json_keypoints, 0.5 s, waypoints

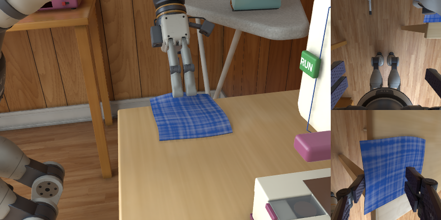R 494 -196 27, 0 -57 -82, 1 -82 57, 64. L 344 -7 271, 0 0 -100, 0 -100 0, 120. Camera 398 -785 313, 9 87 -48, 99 -13 -6
{"right": {"points": [493.5, -127.9, 125.8, 493.7, -161.1, 3.1, 494.2, -230.4, 50.6]}, "left": {"points": [343.5, -7.3, 391.5, 343.6, -77.4, 271.5, 343.6, 62.6, 271.4]}}

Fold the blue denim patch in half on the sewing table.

{"right": {"points": [493.9, -128.5, 125.9, 494.3, -178.0, 14.4, 494.6, -214.4, 39.3]}, "left": {"points": [343.6, -7.4, 391.3, 343.7, -77.5, 271.4, 343.7, 62.5, 271.3]}}
